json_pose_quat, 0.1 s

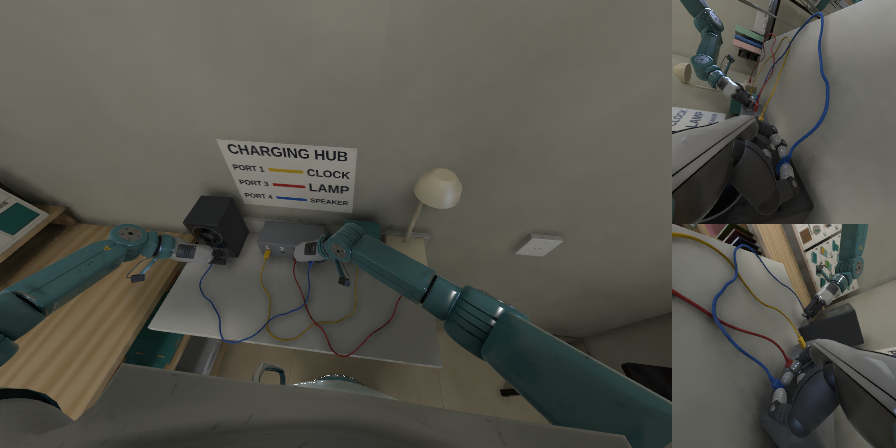R 458 125 31, 37 2 -93, -3 100 1, 2, tips 19 34 107, 18 58 108, 7 45 63. L 435 419 26, 49 -1 -87, 1 100 0, 0, tips 18 -35 105, 22 -56 107, 6 -43 65. Base. Camera 114 9 631, 63 7 -77, 11 -99 0
{"right": {"position": [0.458, 0.125, 0.031], "rotation": [0.187, -0.014, 0.982, 0.010], "gripper": 0.002, "thumb": [0.019, 0.034, 0.107], "index": [0.018, 0.058, 0.108], "middle": [0.007, 0.045, 0.063]}, "left": {"position": [0.435, 0.419, 0.026], "rotation": [0.255, 0.005, 0.967, -0.004], "gripper": 0.000, "thumb": [0.018, -0.035, 0.105], "index": [0.022, -0.056, 0.107], "middle": [0.006, -0.043, 0.065]}, "base": [0.000, 0.000, 0.000]}

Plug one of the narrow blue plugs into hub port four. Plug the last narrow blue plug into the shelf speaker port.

{"right": {"position": [0.462, 0.123, 0.031], "rotation": [0.188, -0.013, 0.982, 0.009], "gripper": 0.000, "thumb": [0.017, 0.049, 0.098], "index": [0.021, 0.044, 0.100]}, "left": {"position": [0.443, 0.419, 0.028], "rotation": [0.259, 0.006, 0.966, -0.001], "thumb": [0.020, -0.049, 0.098], "index": [0.021, -0.044, 0.100], "middle": [0.006, -0.044, 0.063]}}
